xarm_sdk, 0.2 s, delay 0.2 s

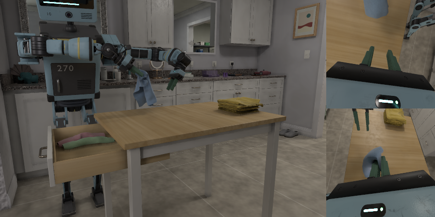R 502 295 982, 14 78 -61, 94 9 34, 5. L 434 517 892, 6 -52 -85, -100 0 -7, 37. Base. Camera 1630 -150 1017, -87 45 -18, 46 89 -1
right.set_servo_cartesian([501.9, 294.9, 982.3, 151.0, -45.8, 117.4])
right.set_gripper_position(39)
left.set_servo_cartesian([434.3, 517.2, 891.7, -175.4, -31.5, -92.6])
left.set_gripper_position(285)
base.move(0.0, 0.0, 0.0)

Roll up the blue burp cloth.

right.set_servo_cartesian([501.3, 296.4, 979.3, 150.1, -46.1, 117.8])
right.set_gripper_position(31)
left.set_servo_cartesian([434.6, 518.7, 891.8, -175.5, -31.4, -92.6])
base.move(0.0, 0.2, 0.0)
